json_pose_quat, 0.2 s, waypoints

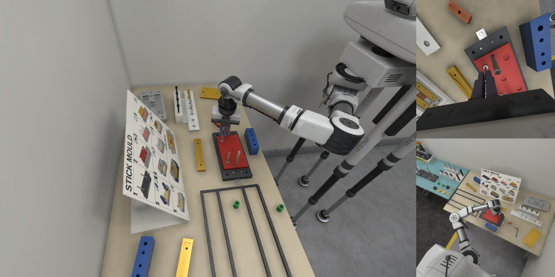R 725 19 947, 0 0 -100, -96 27 0, 4. Base. Camera 924 589 1564, -15 -65 -74, -98 17 5
{"arm": {"position": [0.725, 0.019, 0.947], "rotation": [0.000, -0.603, 0.798, -0.001], "gripper": 0.004}, "base": [0.000, 0.000, 0.000]}

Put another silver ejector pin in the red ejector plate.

{"arm": {"gripper": 0.018}}
